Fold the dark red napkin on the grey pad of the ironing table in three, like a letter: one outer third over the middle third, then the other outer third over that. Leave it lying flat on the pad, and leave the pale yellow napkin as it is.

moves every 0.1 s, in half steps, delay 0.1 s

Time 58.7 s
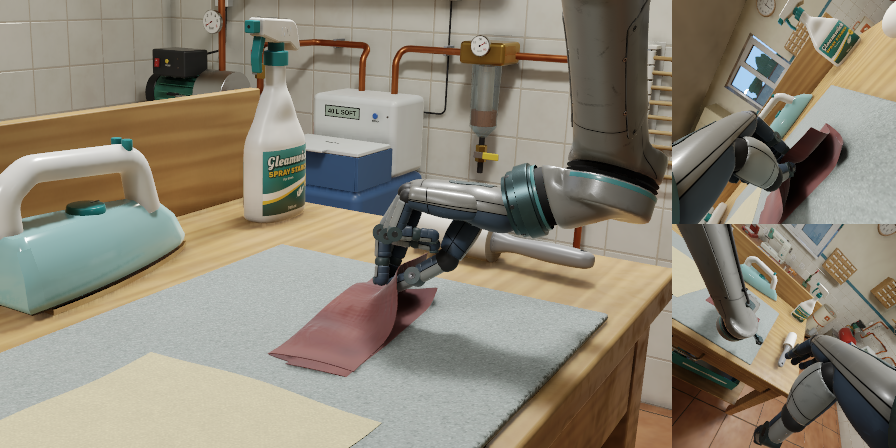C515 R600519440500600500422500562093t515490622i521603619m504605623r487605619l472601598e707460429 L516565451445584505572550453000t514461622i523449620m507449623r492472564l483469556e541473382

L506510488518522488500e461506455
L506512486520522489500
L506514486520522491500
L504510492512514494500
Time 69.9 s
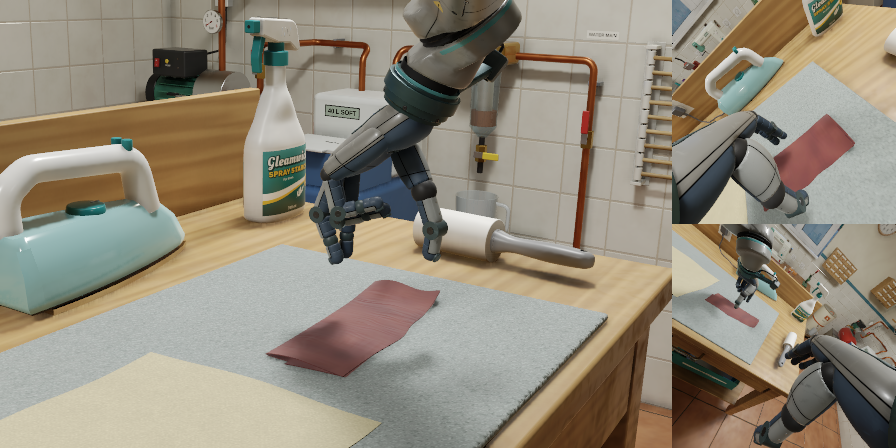C515 R600519441500600500422501562093t515490622i521603619m504605623r487605619l472601598e707460429 L513554444515599492586483452085t515502622i524403621m506402623r491469578l482468570e524475352

L520434445504500510500
L524434439504500508500e500496420
L526438433504500508500e490524416
L524450431504500508500e484550420
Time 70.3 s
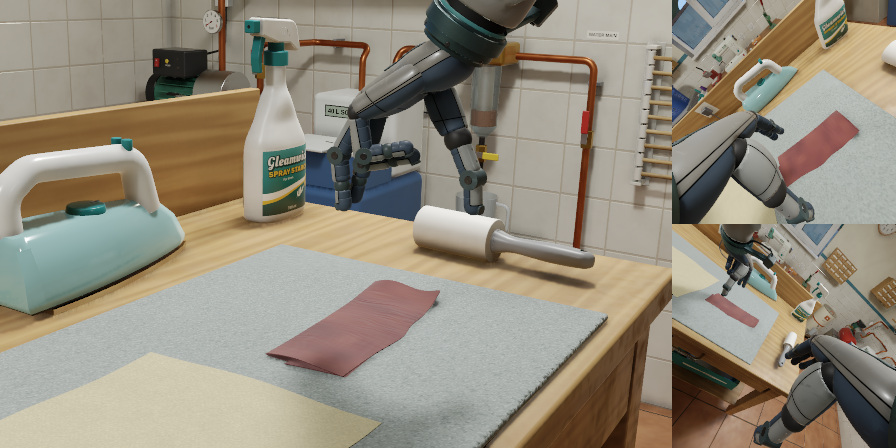C515 R600519441500600500422501562093t515490622i521603619m504605623r487605619l472601598e707460429 L518540432508600496587491451093t515510622i524397619m506395623r491469578l482468570e524472336

L524460433502500508500e482570433
L524472441502500506500e479594449
L519480451502500506500e483596466
L511490468e490564482
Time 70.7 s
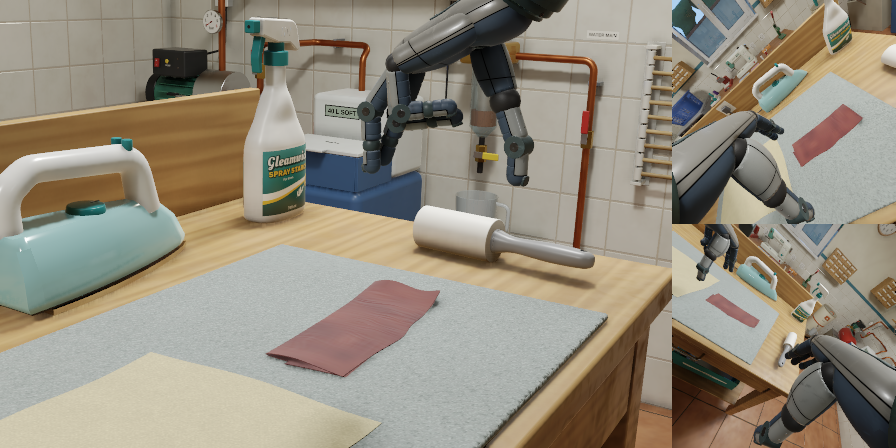C515 R600519440500600500422500562093t515490622i521603619m504605623r487605619l472601598e707460429 L523531418502600500587499451093t515511622i524397619m506395623r491469578l482468570e519487321

Le498518496
hold
hold
hold
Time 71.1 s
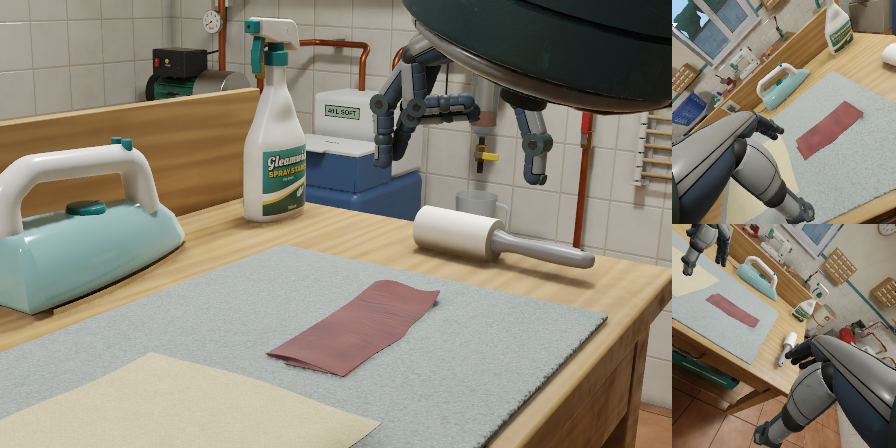C515 R600519441500600500422500562093t515490622i521603619m504605623r487605619l472601598e707460429 L524529414500600501587500451093t515511622i524397619m506395623r491469578l482468570e518495318

hold
hold
hold
hold
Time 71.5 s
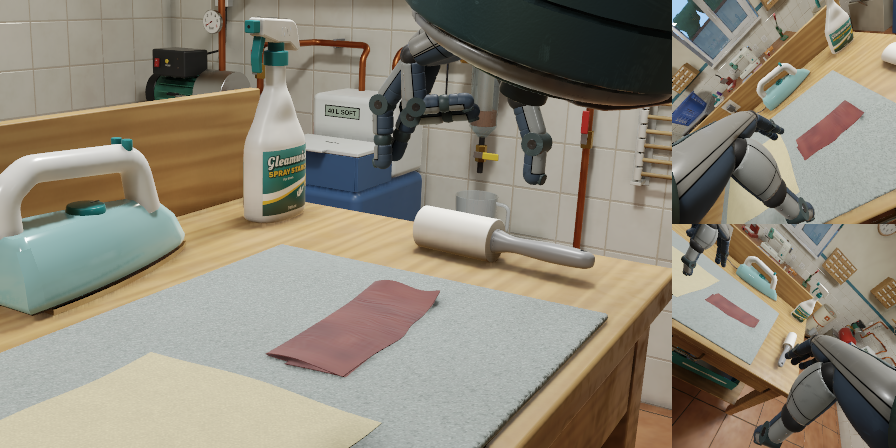C515 R600519441500600500422500562093t515490622i521603619m504605623r487605619l472601598e707460429 L524529414500600500587500451093t515511622i524397619m506395623r491469578l482468570e518495318

hold
hold
hold
hold
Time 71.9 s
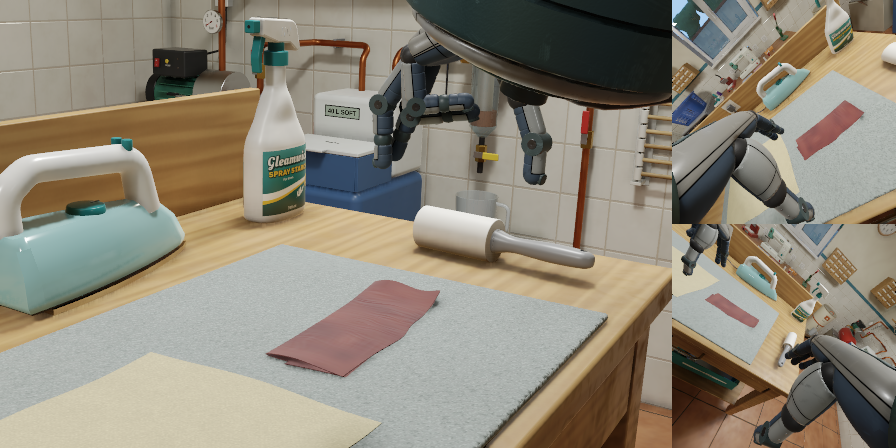C515 R600519441500600500422500562093t515490622i521603619m504605623r487605619l472601598e707460429 L524529414500600500587500451093t515511622i524397619m506395623r491469578l482468570e518495318

hold
hold
hold
hold
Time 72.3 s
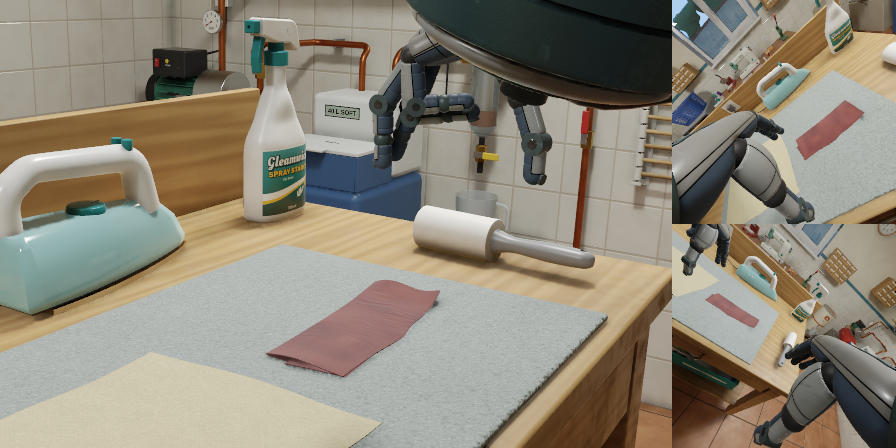C515 R600519441500600500422500562093t515490622i521603619m504605623r487605619l472601598e707460429 L524529414500600500587500451093t515511622i524397619m506395623r491469578l482468570e518495318

done
